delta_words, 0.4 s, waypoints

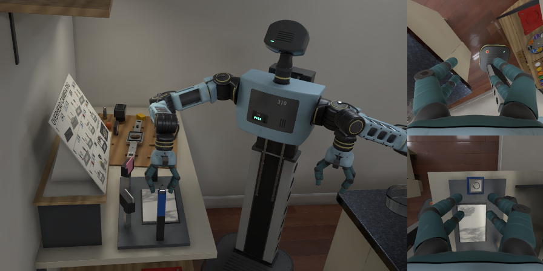R -74 770 1079, 0 96 -29, -99 -4 -15, 42, tips 19 -29 131, 19 29 131, -19 29 131, -19 -29 131. L 479 679 1046, 0 100 0, -89 0 46, 60, tips 19 38 131, 19 -38 131, -19 -37 131, -19 38 131. Base. Camera 978, 4 46 89, 100 -9 0

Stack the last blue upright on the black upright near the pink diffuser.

R left 43 up 15 away 142 cw 14 tipright 1 close 1t500501500i500499500m500500500r500500500 L right 0 tipaway 0 open 1t500500500i500501500m500500500r500500500 B500500500
